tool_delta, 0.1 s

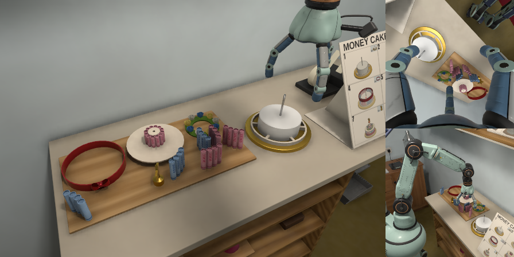R 234 295 533, 0 100 0, -82 0 -57, 127, tips 0 -72 147, 62 36 147, -62 36 147. Base. Camera 552, -2 63 78, 100 3 0

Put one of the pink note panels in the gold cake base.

R468520539500499516485t500506500i491495500m509495500 B500500500
